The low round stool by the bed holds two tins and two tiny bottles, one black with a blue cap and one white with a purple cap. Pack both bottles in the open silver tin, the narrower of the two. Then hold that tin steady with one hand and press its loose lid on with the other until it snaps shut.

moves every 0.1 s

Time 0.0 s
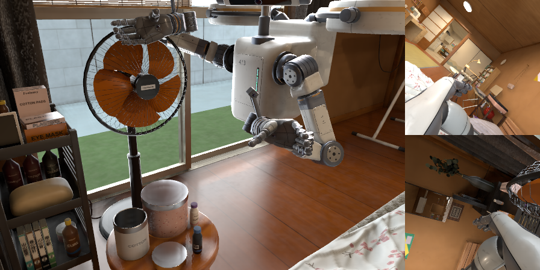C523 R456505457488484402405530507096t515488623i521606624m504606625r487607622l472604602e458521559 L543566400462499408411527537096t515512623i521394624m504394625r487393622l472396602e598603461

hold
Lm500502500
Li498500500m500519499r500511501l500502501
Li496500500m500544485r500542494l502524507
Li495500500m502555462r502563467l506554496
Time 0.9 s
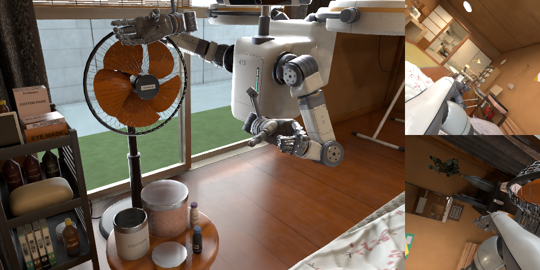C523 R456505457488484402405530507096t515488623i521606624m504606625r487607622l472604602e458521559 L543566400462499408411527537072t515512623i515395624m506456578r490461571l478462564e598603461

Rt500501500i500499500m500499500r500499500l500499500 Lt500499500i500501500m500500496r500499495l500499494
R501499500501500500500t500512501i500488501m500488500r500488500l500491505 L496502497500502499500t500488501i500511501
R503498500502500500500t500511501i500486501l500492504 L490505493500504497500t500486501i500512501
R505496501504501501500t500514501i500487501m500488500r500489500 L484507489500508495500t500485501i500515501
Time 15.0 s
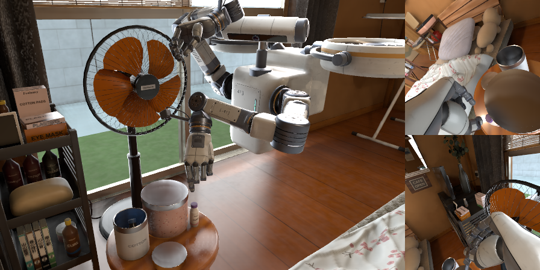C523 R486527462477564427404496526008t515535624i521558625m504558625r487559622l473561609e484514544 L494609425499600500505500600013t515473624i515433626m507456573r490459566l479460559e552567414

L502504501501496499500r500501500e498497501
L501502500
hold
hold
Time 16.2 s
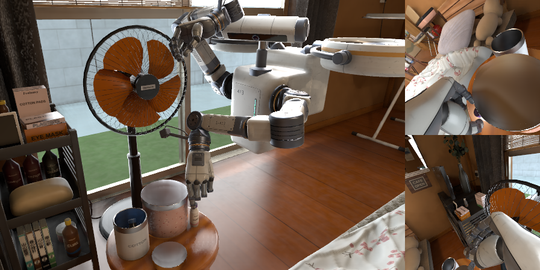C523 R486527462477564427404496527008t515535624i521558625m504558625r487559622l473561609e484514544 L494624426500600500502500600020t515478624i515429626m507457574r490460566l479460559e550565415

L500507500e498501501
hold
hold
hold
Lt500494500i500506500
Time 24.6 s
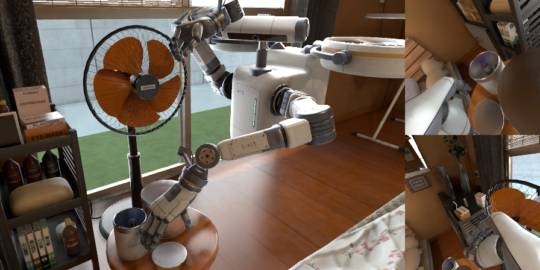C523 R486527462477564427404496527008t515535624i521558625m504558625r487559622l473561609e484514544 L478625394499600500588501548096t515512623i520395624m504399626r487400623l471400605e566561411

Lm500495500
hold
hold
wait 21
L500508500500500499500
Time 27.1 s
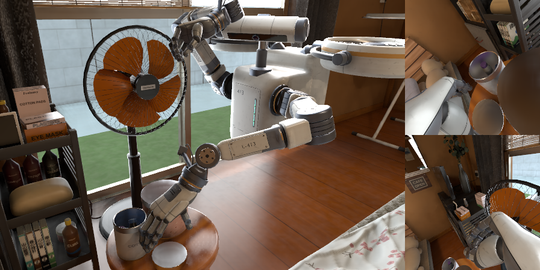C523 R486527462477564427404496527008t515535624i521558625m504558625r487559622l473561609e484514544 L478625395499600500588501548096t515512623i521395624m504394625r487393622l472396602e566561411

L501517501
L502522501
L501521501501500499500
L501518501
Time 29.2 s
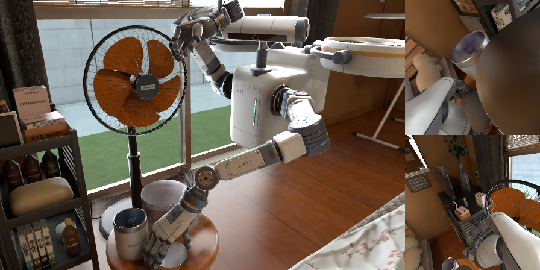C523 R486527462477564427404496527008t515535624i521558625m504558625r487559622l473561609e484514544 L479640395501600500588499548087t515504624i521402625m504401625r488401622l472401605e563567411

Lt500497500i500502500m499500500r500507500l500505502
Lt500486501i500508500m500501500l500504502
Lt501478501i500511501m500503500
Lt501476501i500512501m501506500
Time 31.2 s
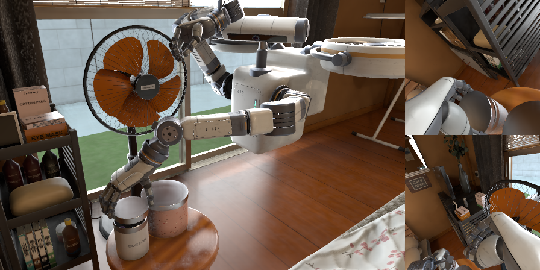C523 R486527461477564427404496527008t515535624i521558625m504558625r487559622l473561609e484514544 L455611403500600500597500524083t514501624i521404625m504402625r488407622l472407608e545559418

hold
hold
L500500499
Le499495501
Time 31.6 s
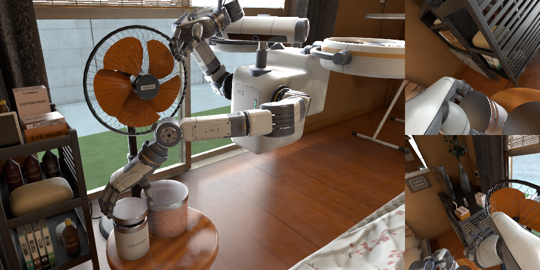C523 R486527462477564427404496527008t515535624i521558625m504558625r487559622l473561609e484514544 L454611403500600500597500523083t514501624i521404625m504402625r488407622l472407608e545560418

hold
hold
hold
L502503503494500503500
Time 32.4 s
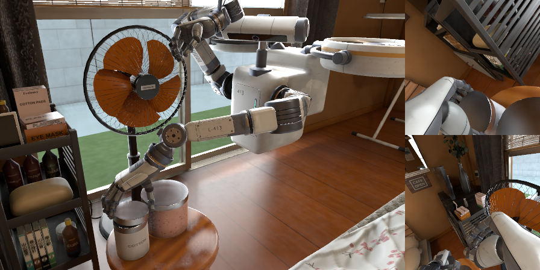C523 R486527462477564427404496526008t515535624i521558625m504558625r487559622l473561609e484514544 L455614405494599490597508523083t514501624i521404625m504402625r488407622l472407608e548557416

L499503498
L498500498
L498500497501500500500t501477500r500503500
L499502497504500498500
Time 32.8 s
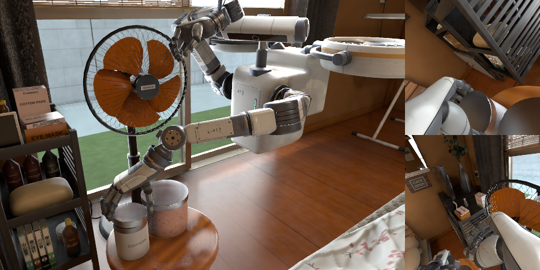C523 R486527462477564427404496527008t515535624i521558625m504558625r487559622l473561609e484514544 L454615404494599490597508523083t514501624i521404625m504402625r488407622l472407608e547558417

L499503497506500496500
L499504499506500496500
L499505500505500497500
L500503500503500498500
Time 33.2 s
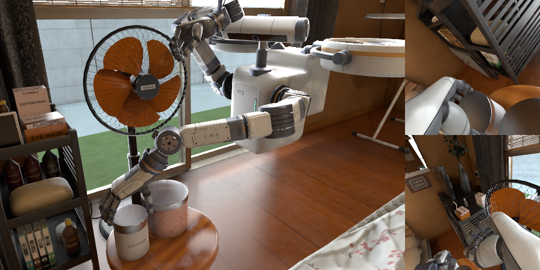C523 R486527462477564427404496527008t515535624i521558625m504558625r487559622l473561609e484514544 L454616403499600498597501524083t515501624i521404625m504402625r487407622l472407608e544561418

hold
L500500500
hold
Lt501483501i499510501m500505500
L500501500t500494500i500503500m500502500r500501500
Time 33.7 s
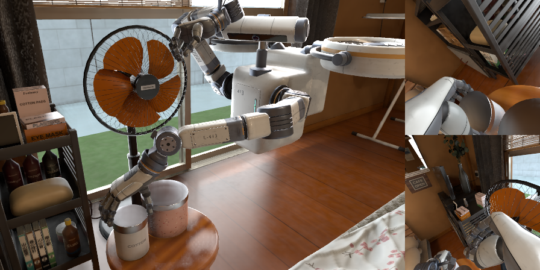C523 R486527461477564427404496527008t515535624i521558625m504558625r487559622l473561609e484514544 L454617403500600500597500524083t515501624i521404625m504402625r487407622l472407608e544561418

L500502500t500501500i500499500m500499500r500499500l500499500
L500501500t500503500i500497500m500497500r500496500l501500500
L500499500t500504500i500495500m500495500r500495500l500497499
L501494498503499501500t500508499i500495500m500493500r500492500l500489494
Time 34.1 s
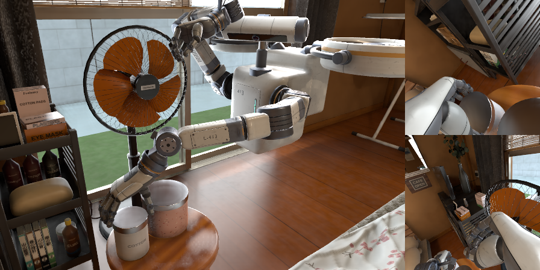C523 R486527461477564427404496527008t515535624i521558625m504558625r487559622l473561609e484514544 L454617403500600500597500524089t515504624i521401625m504399625r487404622l473407608e544561418

L502490495506498503500m500496500r500493500
L504489492509497505500i500497499r500493500
L505489490512496506500i500498500l499496498
L506492487515495507500
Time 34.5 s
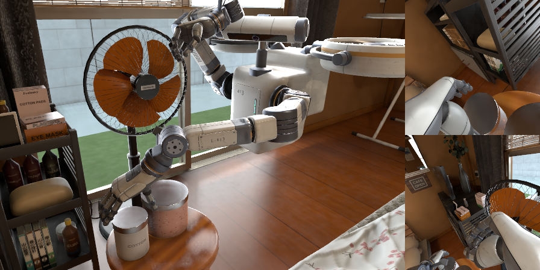C523 R486527462477564427404496526008t515535624i521558625m504558625r487559622l473561609e484514544 L455612400493599513596503528096t515512623i521396624m504394625r487395622l473398604e547563416

L508497487516495507500l499498499
L509502487516495507500
L509506487515495508500
L508512488515495508500
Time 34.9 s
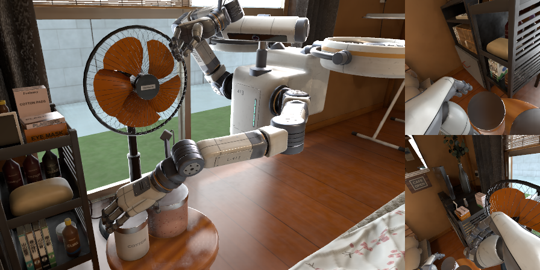C523 R486527462477564427404496526008t515535624i521558625m504558625r487559622l473561609e484514544 L458612396481592535593506536096t515512623i521395624m504394625r487394622l472396603e551569414

L508515489515495508500
L507518492515495508500
L506520493516495509500
L504522497516496509500
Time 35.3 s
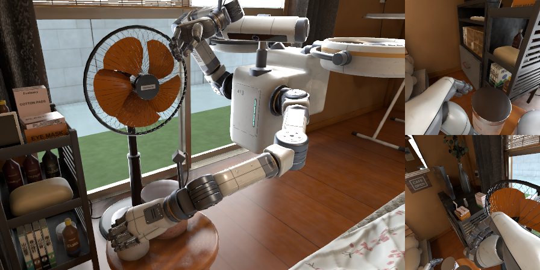C523 R486527462477564427404496526008t515535624i521558625m504558625r487559622l473561609e484514544 L461619392466578553589508545096t515512623i521395624m504394625r487394622l472396603e554580414

L501521501515496508500
L499520504514496507500
L497519507512496507500
L495516509511497506500
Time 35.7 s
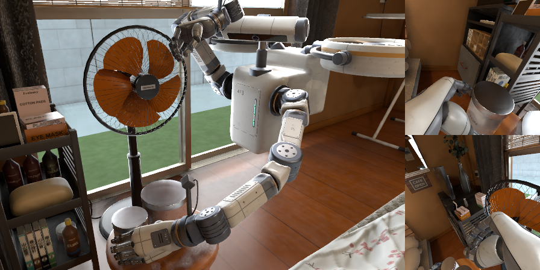C523 R486527462477564427404496527008t515535624i521558625m504558625r487559622l473561609e484514544 L460627394454560566585509552096t515512623i521395624m504394625r487394622l472396603e552589417

L494513510510498505500
L493510511509498505500e493517510
L493508511508498505500e495517510
L493507511507498504500e496514508
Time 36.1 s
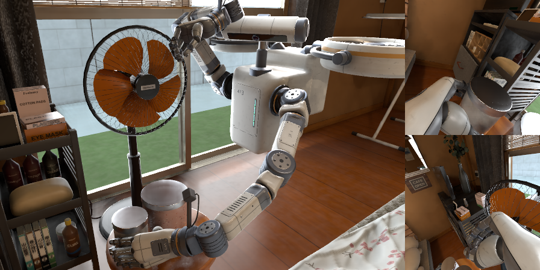C523 R486527461477564427404496527008t515535624i521558625m504558625r487559622l473561609e484514544 L457632398448546572583508555096t515512623i521395624m504394625r487394622l472396603e549597421

L493505510505499503500
L496503507
Lt501499500
hold
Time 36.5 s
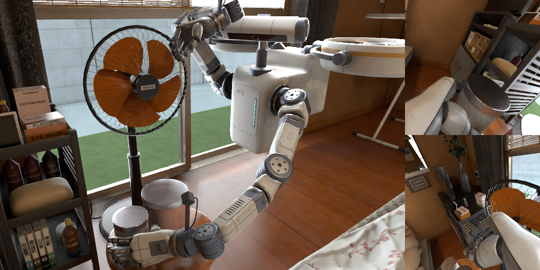C523 R486527461477564427404496527008t515535624i521558625m504558625r487559622l473561609e484514544 L455633401446542573582507557096t515511623i521395624m504394625r487394622l472396603e548599423

hold
hold
Li500501500
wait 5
Li500499500
hold
hold
hold
hold
Li500501500
hold
hold
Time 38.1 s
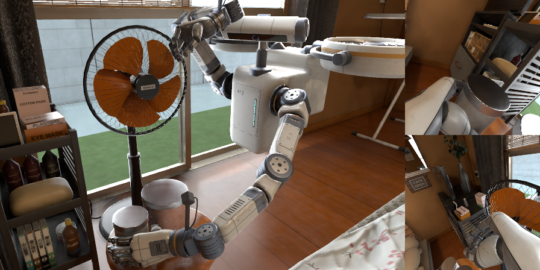C523 R486527462477564427404496527008t515535624i521558625m504558625r487559622l473561609e484514544 L455633401446542573582507556096t515511623i521395624m504394625r487394622l472396603e548599423

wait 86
Lt500490501i500509501m500506500r500505500l500503502
hold
Lt499491501i500508501m500506500r500505500l500503502
Lt499493500i500499500m500506500r500505500l500503502
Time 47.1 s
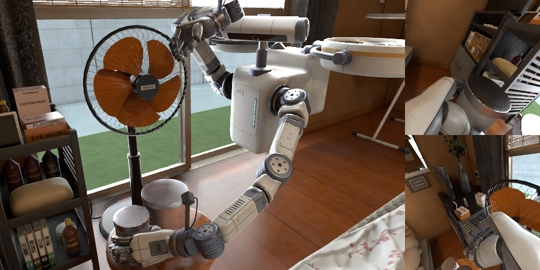C523 R486527462477564427404496527008t515535624i521558625m504558625r487559622l473561609e484514544 L455633401446542573582507556083t515501624i521404625m504401625r487400622l472400605e548599423

Lt500494500i500498500m500506500r500505500l500504502
Lt500499500m500506500r500505500l500504502
Lt500493501i500504501m500502501r500506500l501506503
Lt501478500i500512502m500506501
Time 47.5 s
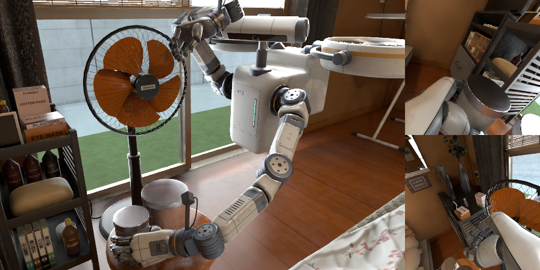C523 R486527462477564427404496527008t515535624i521558625m504558625r487559622l473561609e484514544 L455633401446542573582507556080t515498624i521403625m504404625r487407622l472406607e548599423

Lt502463496i500519501m500509500
Lt502459494i499521501m500512499r500506500
L499497500i499521501
L499489499m500513499
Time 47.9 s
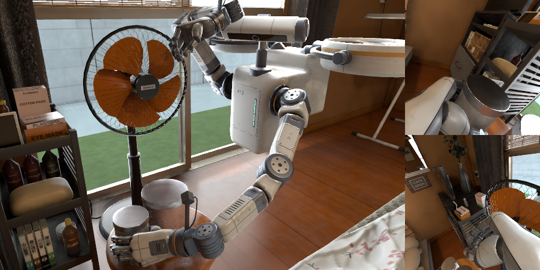C523 R486527461477564427404496527008t515535624i521558625m504558625r487559622l473561609e484514544 L455632401446542573582507556077t515496625i521404625m503404625r487407621l473408608e548599423

L499480498r501506500
L498474497
L498466497
L497456496
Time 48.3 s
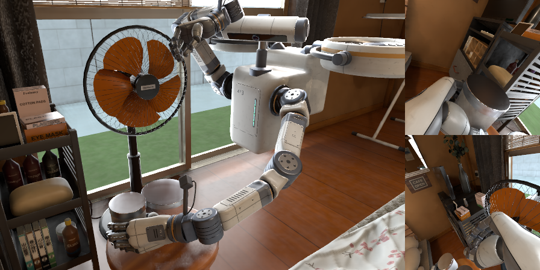C523 R486527461477564427404496527008t515535624i521558625m504558625r487559622l473561609e484514544 L455619400446542573582507556077t516496625i521404625m503404625r487407621l473408608e552596419

L498450499
L501448506
L506453515e526479487
L512461527
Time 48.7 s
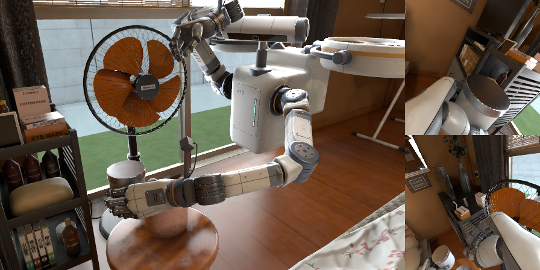C523 R486527461477564427404496526008t515535624i521558625m504558625r487559622l473561609e484514544 L456598405446542573582507556077t516496625i521404625m503404625r487407621l473408608e560587414

R499503498501500501500 L517470537
R498509495502499503500e495505493 L520475544t500461494r501507501
R497517493503498506500e491509489 L521477546501501501500
R497523492504497510500e491509490 L520477546
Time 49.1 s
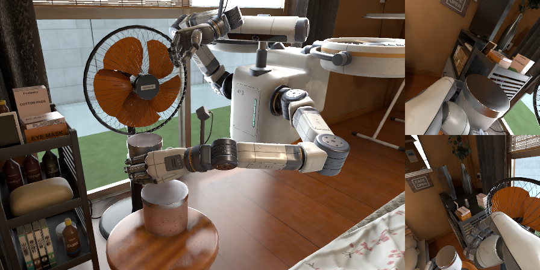C523 R484532459474565428404488524008t515535624i521558625m504558625r487559622l473561609e482516541 L465587424446542573582508557077t515496625i521404625m503404625r487407622l473408608e576580411

R499528495506496512500 L520477545i500521501m501512500r500505500
R502533501507495513500 L520477544
R503533506507495514500 L520477545
R503526508507495515500 L519478545
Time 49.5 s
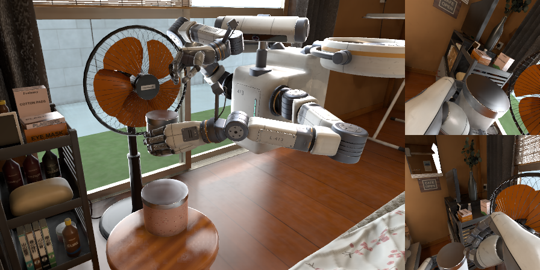C523 R485544460467566432406469516008t515535624i521558625m504558625r487559622l473561609e480518539 L473579441446542573582508556077t514496625i521404625m504404625r487407622l473408608e585572411

R502515507507495514500 L519478544
R500503503507495512500 L518480541
R498494500506496510500 L515482534
R496490498504498507500e499501502 L510487524
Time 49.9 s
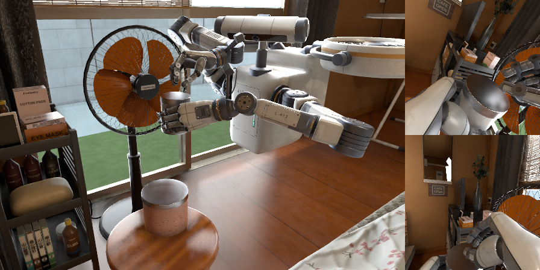C523 R484547462459565436413451505008t515535624i521558625m504558625r487559622l473561609e481517540 L481570458446542573582508556077t514496625i521404625m504404625r487407622l473408608e588568411

R496490498502499504500e497502501 L506493515
R497494499
R499498499 L500499501t503461494r501506500
hold
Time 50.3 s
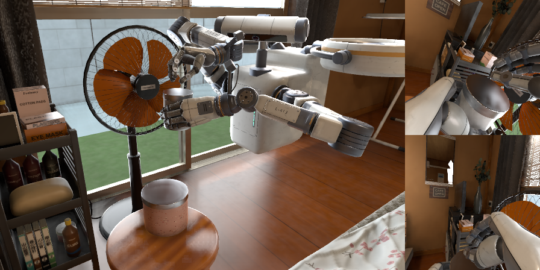C523 R483544461458565437415448504008t515535624i521558625m504558625r487559622l473561609e480518540 L482569462447542574583507556077t514496625i521404625m504404625r487407622l473408608e587568411

hold
L500498500
R501500499 L500496500
R501500498 L500494500
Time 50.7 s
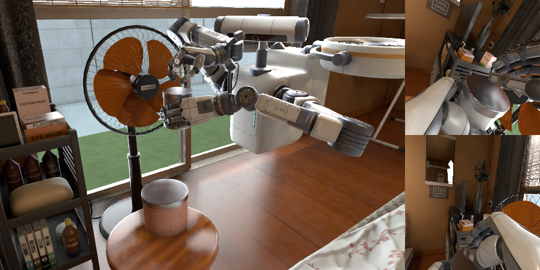C523 R483544460458565437415448504008t515535624i521558625m504558625r487559622l473561609e480518540 L482567462447542574583507556077t514496625i521404625m504404625r487407622l473408608e587568411

R501500497 L500494500
R501500497e504497499 L500494500
R501500498e505496500 L500494500
R501500498e504497500 L500494500
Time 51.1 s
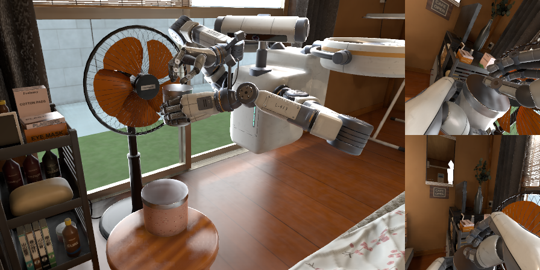C523 R484544459458565437415448504008t515535624i521558625m504558625r487559622l473561609e481517539 L482565462447542574583507556077t514496625i521404625m504404625r487407622l473408608e587567411

R501502498
R500505500
R500506501500500501500
R500505500e503497501
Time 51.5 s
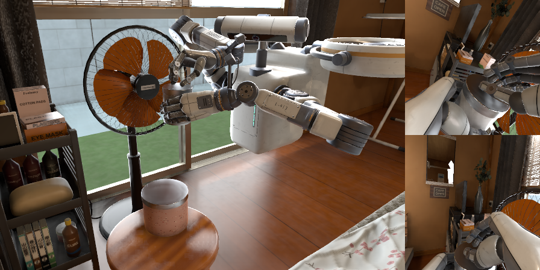C523 R484546459457564436415447504008t515535624i521558625m504558625r487559622l473561609e482517539 L482565462447542574583507556077t514496625i521404625m504404625r487407622l473408608e587566411

R500505500e504497501
R500506500 Lt504461494r500506500
R500507500r500499499
R500508500
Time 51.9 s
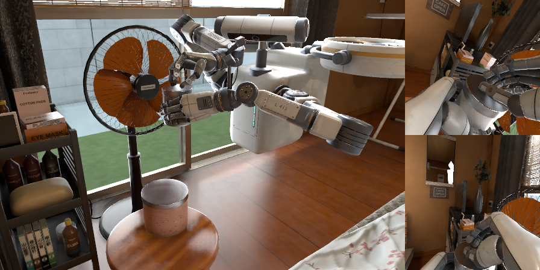C523 R484547459457564436416447504006t516537624i521558625m504558625r488561622l473561609e483516539 L482565462447542574583507556077t514496625i520404625m503404625r487407621l473408608e586567411

R500509499
R500510499r500497499
R500511499t499496501r500496499
R499512499t498495501r500495499e503498498 L501495500
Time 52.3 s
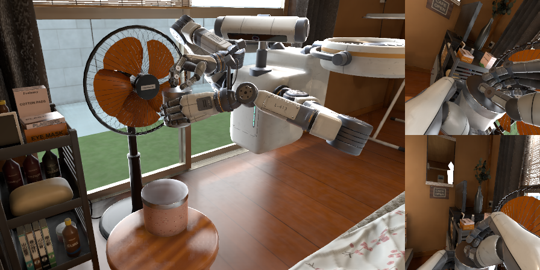C523 R484549459456563436416446504005t516538624i521558625m504558625r488562622l473561609e483516538 L482566462447542574583506556077t512496624i520404625m503404625r486407621l473408608e586567411

R499513499r500494499e505496499
R500514499t497494501r500493499e504498498 Lt506461494
R500513499t496493501e501500497
R499511499t495492502r500495499
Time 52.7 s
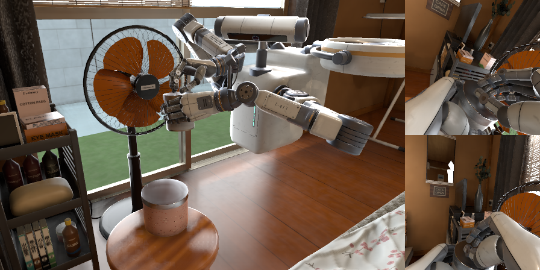C523 R484552459456563436416446504004t518539623i521558625m504558625r488558621l473561609e485515538 L482565462447542574583507556074t512495624i519406625m504406626r486405621l473407608e587567411

Rt495491502 Lt505462494m500509499
Rt497496501i500499500r499500500
Rt498501500i500497499m500499500r500501500
Rt498501500
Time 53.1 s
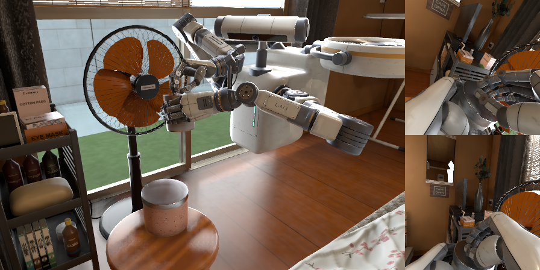C523 R484553459457564436416447504001t517541622i521556625m504558625r488558621l473561609e485515538 L482565462447542574583507556073t512495624i519406625m504406626r486405621l472406608e587567411

R500505499t498501500 L500498500
R499498499i500499500m500499500r500501500 L499505497
R499490498t498500500 L497513492
R499479497t499499500e494503504 L493519481501499500500
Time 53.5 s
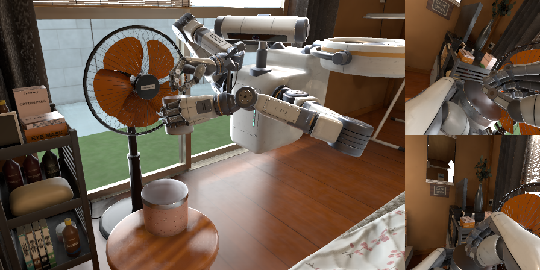C523 R484550459457564437415447504000t516542622i521555625m504557625r488559621l473561609e485514538 L481568460447541574583508556073t514495625i520406625m504407626r487405621l473407608e587568411

R499472498t499493502i500503501m500502500r500500501e489508502 L489519472502498500500t501462494r501508501l500502501
R499477498e489508500 L485518465503498501500e501503500
R499488499e495504499 L490512475
L497504491500499500500
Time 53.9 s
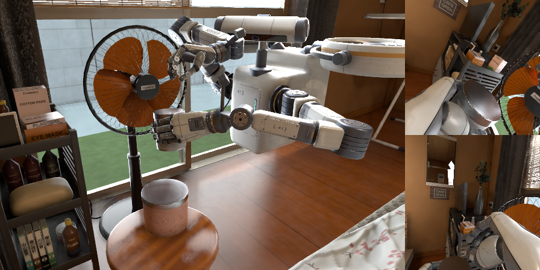C523 R483542458457564437415447504008t515535624i521558625m504559625r488559622l473561609e481517539 L476574448445538574582507557073t514495625i520406625m504406626r487405621l473407608e588569411

Ll501503501
hold
R500500500t500492500i500509500m500508500r500508500l500508500 L499501497
Rt501480500i500520500m500520500r500515500l500515501 L496503490500499501500
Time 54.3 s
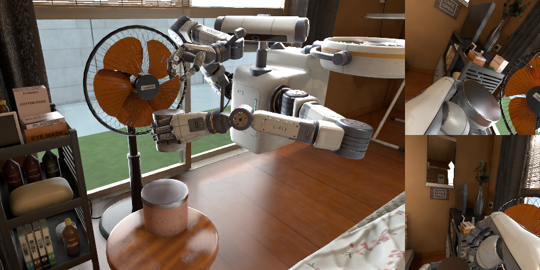C523 R483542458457564437415447504017t515531624i521563626m504563625r488563622l472565610e481517539 L476574447444538574581507558073t514495625i520406625m504407626r487405621l473407608e588569411

Rt501470500i500529500m500525501r500529500l497527500 L492507481501499501500
Rt500464500i500535500m500529502r500529501l499530495 L487512470502498501500t500462493i501518501m499508499l501503501
Rt500472498i500529498m500528500r500530500l499525493 L483516462503497501500
Rt500482498m500521499r500519499l502515493 L482518457503497501500
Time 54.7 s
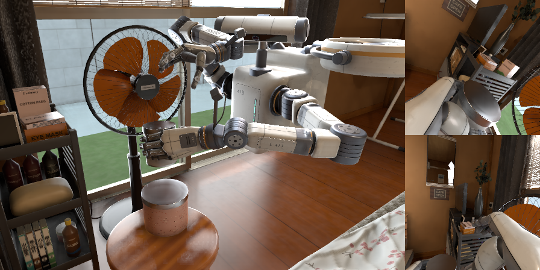C523 R483542458457564436415447504093t515493624i521603625m504599626r488600623l471599605e481517539 L469580433441534573579506561073t513495624i520406625m504407625r487405621l473407608e585573411

Rr500511498 L481518455503497501500
L481518454503497501500
L480518454502497501500
L481520455502496502500
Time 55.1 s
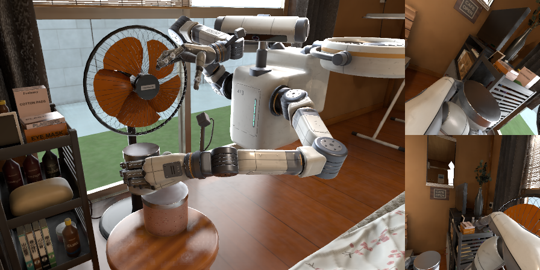C523 R483542458457564437415447504096t515488623i521603625m504606625r487607621l472604602e481517539 L461587413438530572577504564073t513495624i520406625m504407625r487405621l473407608e575582411

L482523458502496502500
L486530466502497501500
L490536477
L495542488
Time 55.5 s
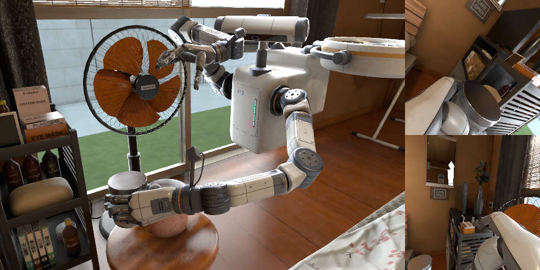C523 R483542458457564437415447504096t515488623i521603625m504606625r487607621l472604602e481517539 L455599400435527571575504566073t513495624i520406625m504407625r487405621l473407608e563592415

L498543496500499500500e491518510
L500543500e493517509
L501539501
L501532501
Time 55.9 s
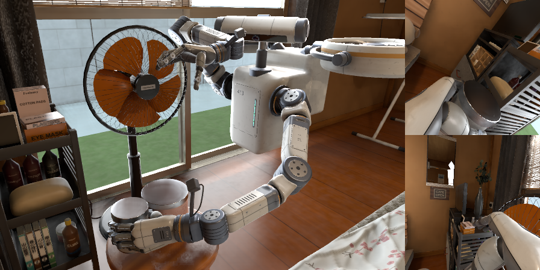C523 R483542458457564437415447504096t515488623i521603625m504606625r487607621l472604602e481517539 L455620399434527571574504567073t513495624i520406625m504407625r487405621l473407608e559600419

L501523501
L500515501
L500510501
L500508500
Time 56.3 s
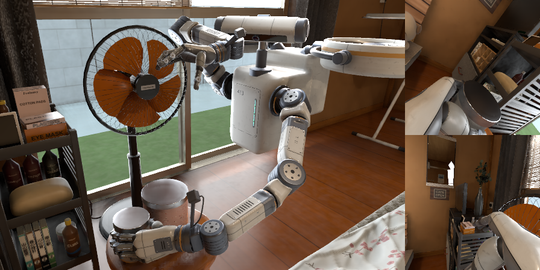C523 R483542458457564436415447504096t515488623i521603625m504606625r487607621l472604602e481517539 L455626400434527571574504567073t513495624i520406625m504407625r487405621l473407608e556603422

L500507500
L500504500
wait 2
Lt500465495i501516501m499507499r500507501l502503501
Lt499484500i500507501m500503500r500503500l501501500
Lt500501500i500499500m500499500r500499500l500499500
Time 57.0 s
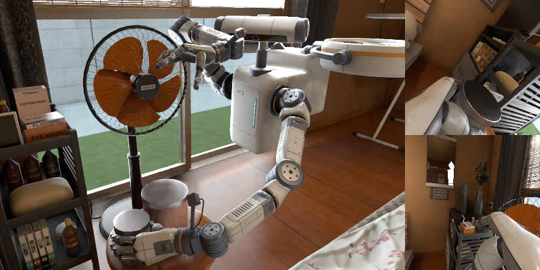C523 R483542458457564436415447504096t515488623i521603625m504606625r487607621l472604602e481517539 L455628399434527571574504567075t513496624i520406625m504406625r487405621l474407608e555604422

Lt500502500i500497500m500497500r500497500l499498499
Lt500503500i500496500m500495500r500495500l499495498
Lt500515499i500489499m500488500r500492500l499489495
Lt501517498i501490498m500490500l499488494
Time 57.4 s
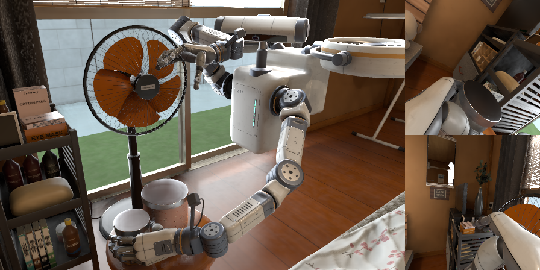C523 R483542458457564436415447504096t515488623i521603625m504606625r487607621l472604602e481517539 L455628399434527570574504567088t514502624i520399625m504400626r487400621l473403606e555604422

Lt501510499i501492498m500496500r500495500l499493496
Lt501501500r500498500l499498499
Lt501497501i500499500
L500500500i500501501
L505499496i500502501
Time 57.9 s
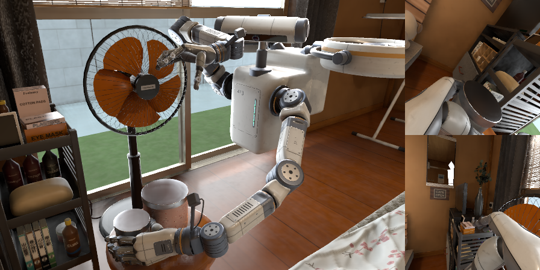C523 R483542458457564436415447504096t515488623i521603625m504606625r487607621l472604602e481517539 L455628399434527570574504567096t515511623i521392623m504396626r487395621l472397603e555604422

L511498490i501502501
L517496484i500502501
L520493481
L522490480i500502501
